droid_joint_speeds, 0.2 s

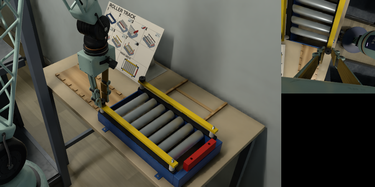R joints -14 18 138 0 24 96, 492 115 139, 0 0 -100, -99 -13 0, 29. Torso joints 55. Camera -42 -694 990, 52 55 -65, 73 -68 0

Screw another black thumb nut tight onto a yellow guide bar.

[0.00, 0.01, 0.00, -0.01, 0.00, 1.55, 0.86, 0.000]
